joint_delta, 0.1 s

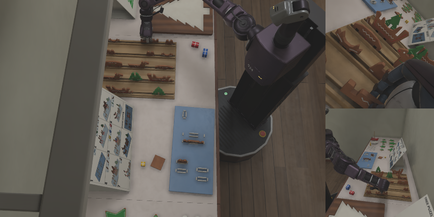R joints 65 92 -100 65 150 -63 -106, 312 -536 54, 0 0 -100, 62 79 0, 3, tips 12 31 104, 20 47 105, 5 48 104, -8 34 51, -17 33 46. Torso joints 659. Base. Camera 843 269 1485, -23 -29 -93, -80 60 0

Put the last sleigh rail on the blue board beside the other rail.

R513517525517468482532497t502512495i498492497m500495498r500500498l500500498 B500500500
